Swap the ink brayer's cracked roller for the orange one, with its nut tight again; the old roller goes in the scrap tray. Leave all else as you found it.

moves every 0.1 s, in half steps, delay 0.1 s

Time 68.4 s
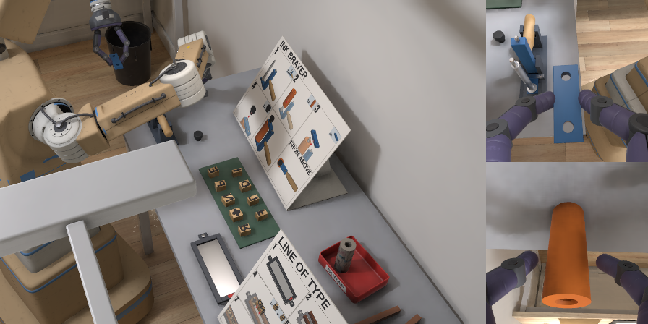C548 R469799604480586546408500460052t500466646i500534646e472724517 L415770597528571435408500460017t500517645i500484646e338697638

Rt500504500i500495500
Rt500504500i500495500
Rt500504500i500495500
Rt500504500i500495500
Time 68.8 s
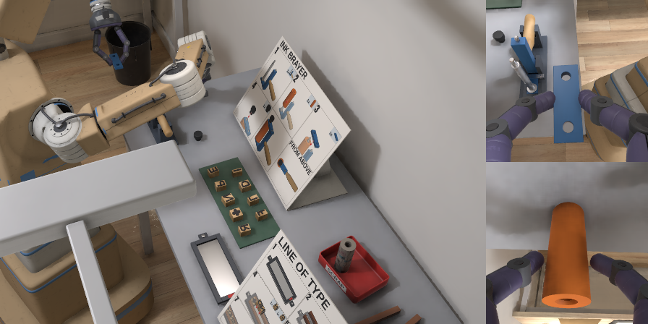C548 R469799604480586546408500460040t500471646i500529646e472724517 L415770597528571435408500460017t500517645i500484646e338697638

Rt500504500i500495500
Rt500504500i500499500
Rt500504499i500493498
Rt500514495i500478492
Rt500524490i500464484
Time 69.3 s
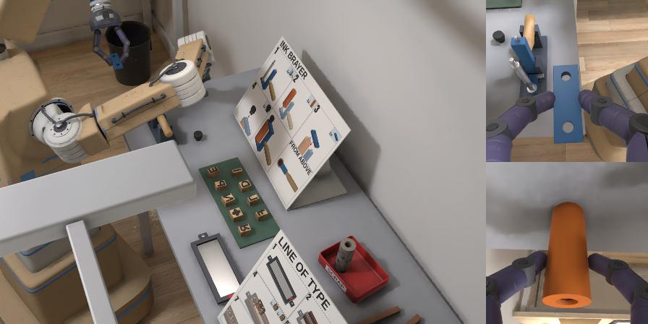C548 R469799604480586546408500460034t500475646i500526647e472724517 L415770597528571435408500460017t500517645i500484646e338697638

R498496498t500527488i500461481
R498486498t500527488
R498470498i500462481
R495450497
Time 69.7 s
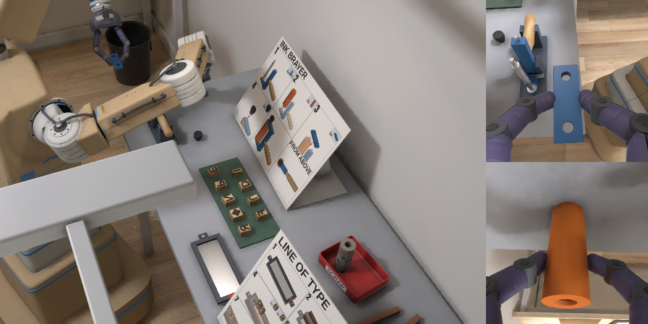C548 R469798604480586546408500460030t500476645i500523646e472724517 L415770597528571435408500460017t500517645i500484646e338697638

R491432494
R475422484
R459420473
R447418465e490448467
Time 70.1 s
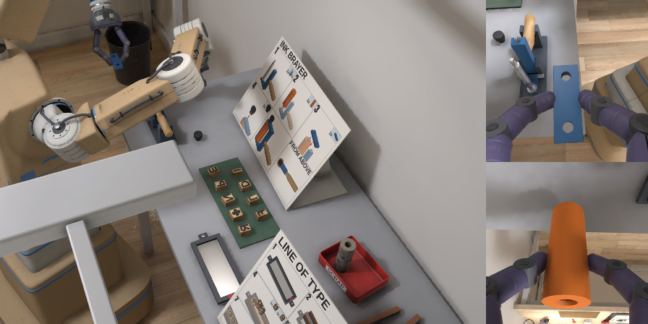C548 R467786603480586546408500460030t500477645i500523646e471717515 L415770597528571435408500460017t500517645i500484646e338697638

R440416458
R435414455
R435418455498500500500
R435428457
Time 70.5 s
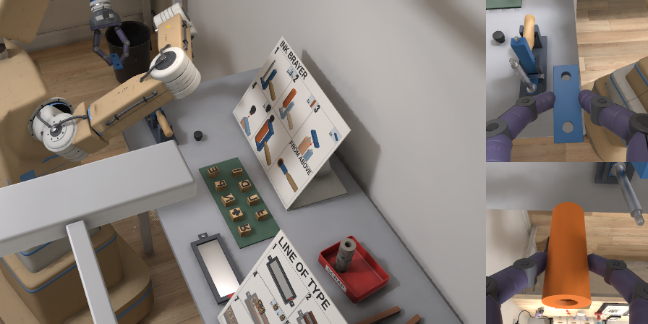C548 R454767594480586547408501460030t500477645i500523646e468705504 L415770597528571435408500460017t500517645i500484646e338697638

R440446460
R454476468
R468500477
R482516489
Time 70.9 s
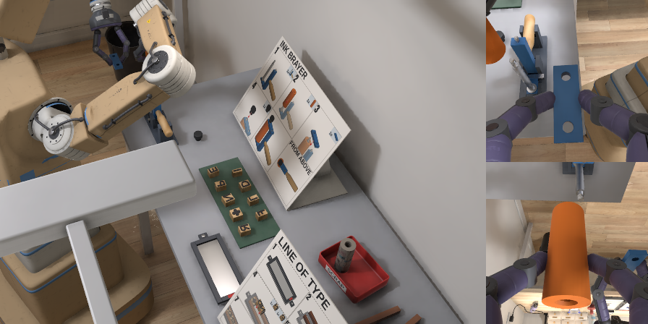C548 R444759587481586546408501461030t500477645i500523646e467701499 L415770597528571435408500460017t500517645i500484646e338697638

R491520496
hold
hold
hold
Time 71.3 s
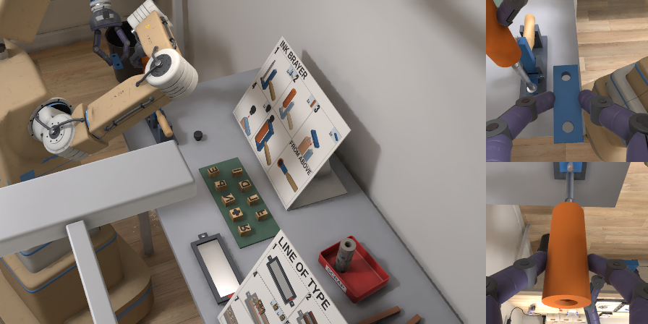C548 R442763586480587546408500460030t500477645i500523646e468703499 L415770597528571435408500460017t500517645i500484646e338697638

R498500498
R498504498
R498506498
R498508498
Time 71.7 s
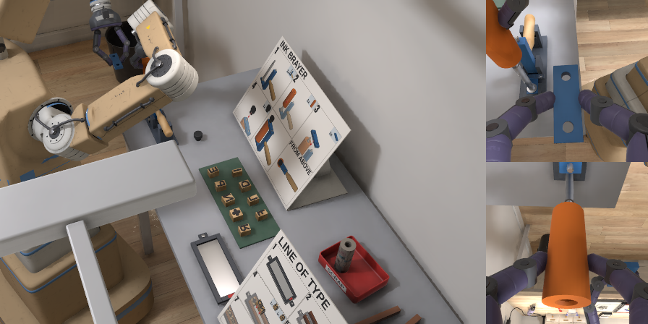C548 R442764586480587546408500460030t500477645i500523646e469704499 L415770597528571435408500460017t500517645i500484646e338697638

R498510498
R498510498
R496508499
R496506499
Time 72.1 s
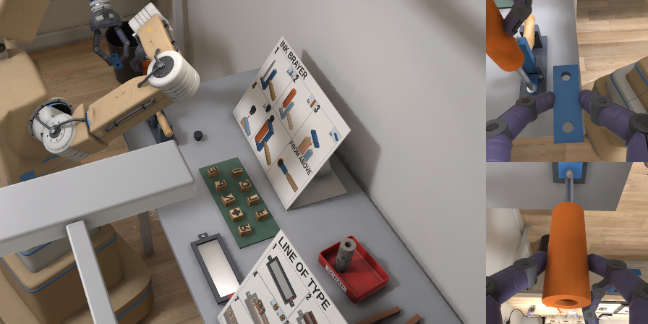C548 R442766586480587546408500460030t500477645i500523646e469705499 L415770597528571435408500460017t500517645i500484646e338697638

R498506498
R498508498
R498508498
R498508500
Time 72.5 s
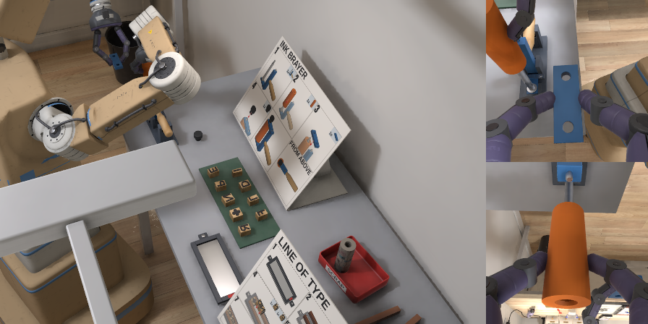C548 R442768586480587546408500460030t500477645i500523646e470706500 L415770597528571435408500460017t500517645i500484646e338697638

R498508500
R498508500
R500506498
hold
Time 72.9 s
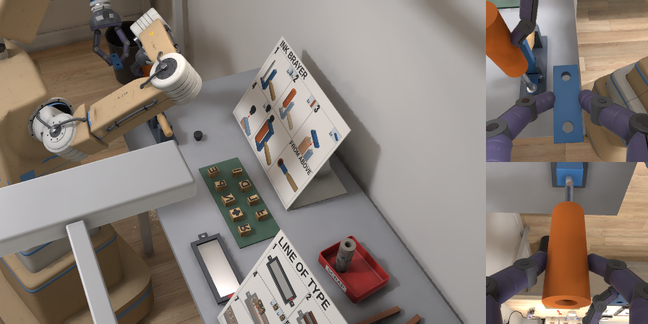C548 R442770586480587546408500460030t500477645i500523646e470707500 L415770597528571435408500460017t500517645i500484646e338697638

hold
hold
R498504498
R498516500e501504506
R500536500
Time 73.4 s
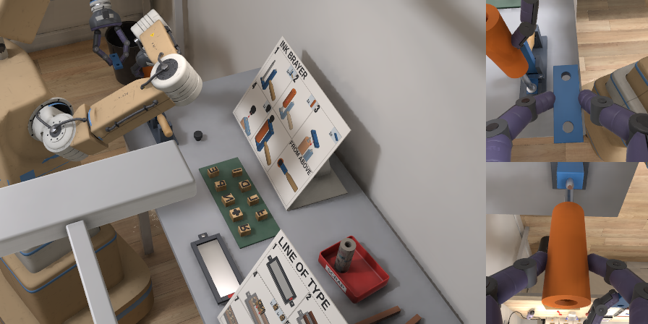C548 R442772586480587546408500460030t500477645i500523646e471708500 L415770597528571435408500460017t500517645i500484646e338697638

R498550498
R497566496
R498570498
R498566498
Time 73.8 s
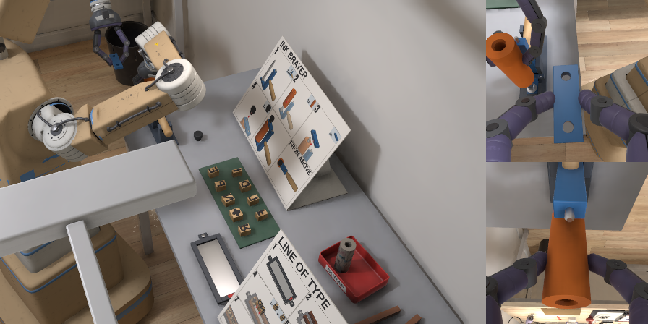C548 R442786586480587546408500460030t500477645i500523646e473714503 L415770597528571435408500460017t500517645i500484646e338697638

R498550498
R498532498
R497520496
R498508498
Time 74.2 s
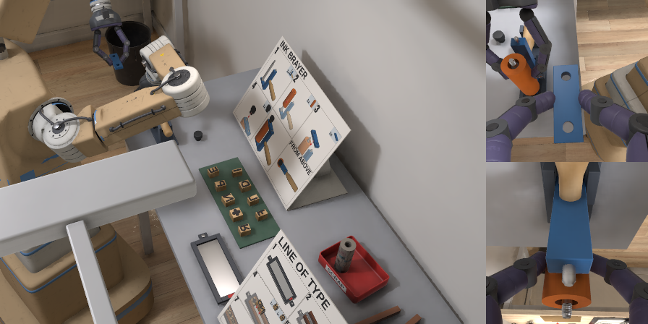C548 R442793586480587546408500460030t500477645i500523646e475719504 L415770597528571435408500460017t500517645i500484646e338697638

hold
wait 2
Rt500514495i500479493
Rt500501500i500499500
Rt500498500i500502500
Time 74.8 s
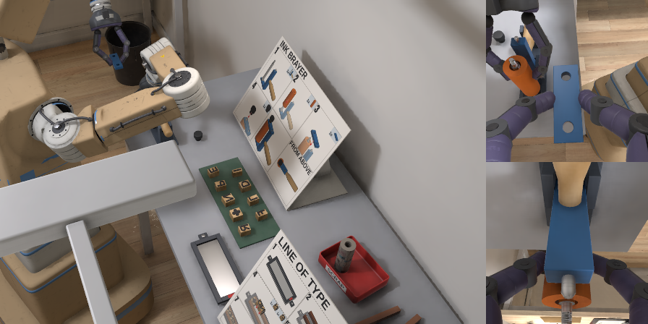C548 R442794586480587546408500460031t500476645i500524646e475720504 L415770597528571435408500460017t500517645i500484646e338697638

Rt500496500i500503500
R498498498t500490500i500510500
Rt500487500i500513500
Rt500490500i500510500
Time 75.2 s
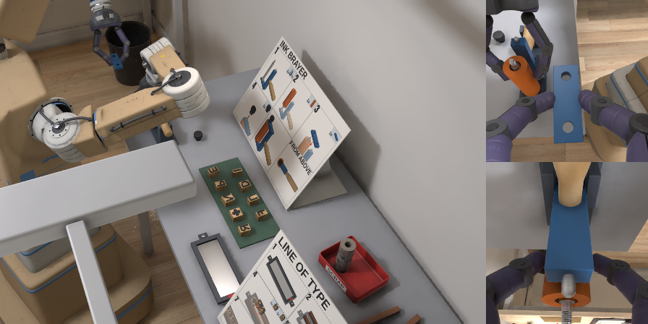C548 R442794586480587546408500460041t500471645i500528646e475720504 L415770597528571435408500460017t500517645i500484646e338697638

hold
hold
hold
R499492496
R501484492
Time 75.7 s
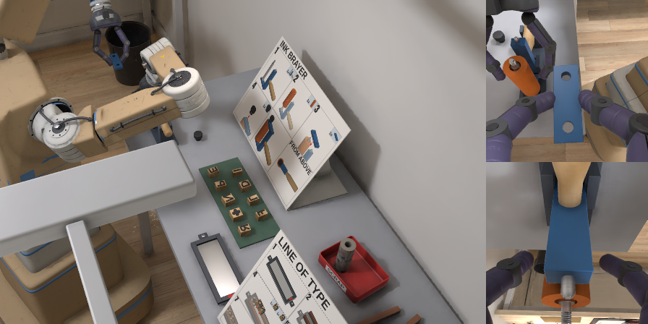C548 R442794586480587546408500460060t500461645i500538646e475720504 L415770597528571435408500460017t500517645i500484646e338697638

R505468483e496480480
R511452472
R516438467499496496500 L501498496
R518436466497490494500 L510498490
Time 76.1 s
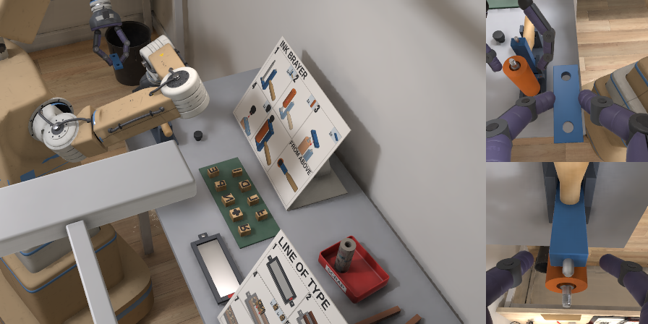C548 R443789583480587546408500460060t500461645i500538646e475716499 L415770597528571435408500460017t500517645i500484646e338697638

R521446472494484489500 L527500483
R525462479493478485500 L548500473
R528476485493472481500 L566502462
R530486485491468481500 L581502453
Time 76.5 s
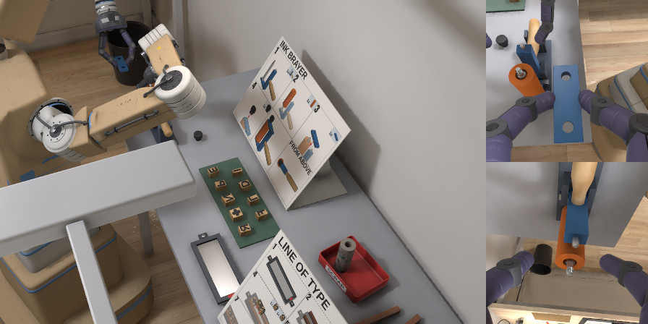C548 R448778577482589542413506451060t500461645i500538646e473710494 L421770593528571435408500460017t500517645i500484646e343699636

R530492485491468481500 L585504452
R530498485491468481500 L578504458
R530504485491468481500 L559512467
R528510485491466481500e487484519 L537524479
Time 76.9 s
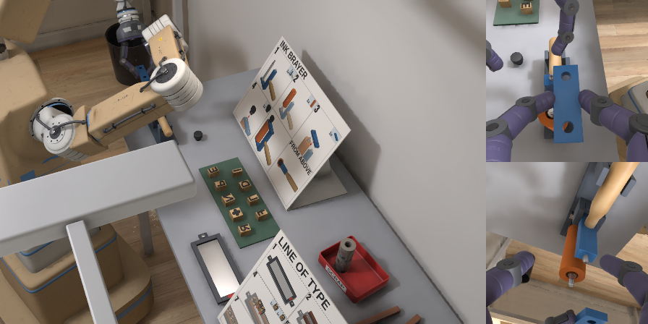C548 R455777574485593533428512432060t500461645i500538646e471706495 L438771585527571435408499461017t500517645i500484646e358706629

R528516485491466483500 L515532491
R525518483489466484500 L502530498
R527522483489466484500 L498520498
R528524485489466486500
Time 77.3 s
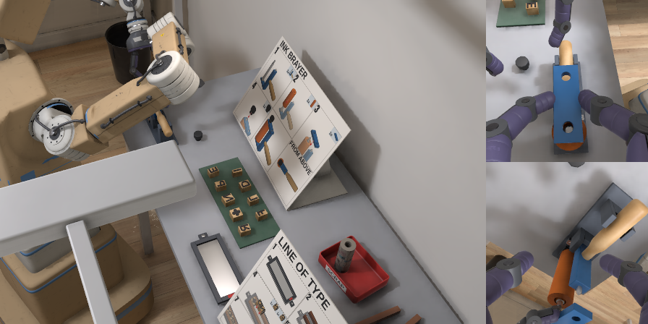C548 R462781570490597522451514414060t500461645i500538646e468703500 L444778582528571435408500460017t500517645i500484646e364712627

R530526486488466488500
R530524486488466488500
R530524486488466488500 L496498501
R530524485488464488500
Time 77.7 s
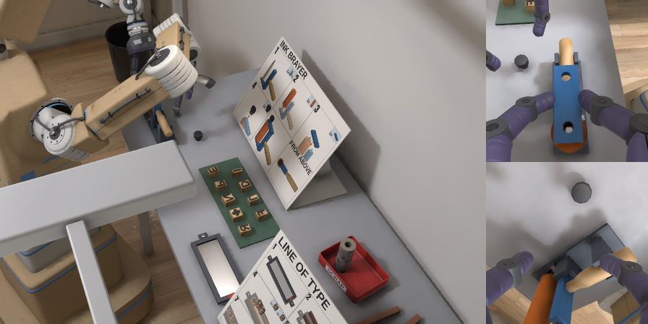C548 R469787567494599512475510404060t500461645i500538646e467704505 L444779582528571435408500460017t500517645i500484646e364712627

R528522485488466490500
R525520483488468492500e501514526
R522528486491472494500
R514544489493480495500
